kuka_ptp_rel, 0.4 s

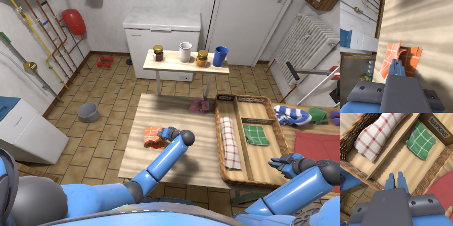R joints 54 -1 122 26 -112 -92, 360 -444 134, 40 15 -91, 73 -66 21, 12. L joints -38 9 87 -48 -99 23, 491 103 58, 38 63 -67, 1 -73 -68, 2. Torso joints 701. Base. Head 6 54. Camera 103 7 817, 58 6 -81, 10 -99 0

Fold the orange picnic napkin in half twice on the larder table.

R: PTP_REL {A1 0.03, A2 -0.03, A3 0.05, A4 0.02, A5 -0.02, A6 -0.01}
L: PTP_REL {A1 -2.77, A2 3.66, A3 -11.73, A4 -3.72, A5 0.68, A6 4.60}
L: GRIP(3.1)
